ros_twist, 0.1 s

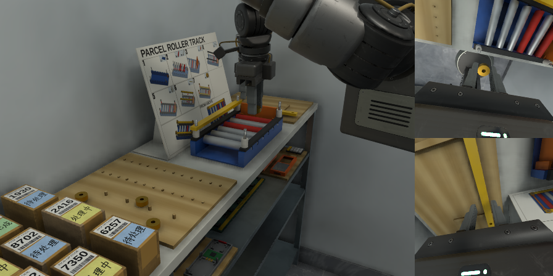R 666 -175 888, 3 1 -100, -29 96 0, 32. L 362 154 981, 2 -10 -99, 29 -95 11, 26. Camera -162 825 1247, 66 -64 -38, -70 -72 0

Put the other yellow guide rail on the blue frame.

right_twist: {linear: {x: -0.094, y: -0.023, z: 0.002}, angular: {x: 0.02, y: 0.04, z: -0.01}}
right_gripper: {position: 0.032}
left_twist: {linear: {x: 0.000, y: 0.000, z: 0.000}, angular: {x: 0.00, y: 0.00, z: 0.00}}
left_gripper: {position: 0.013}
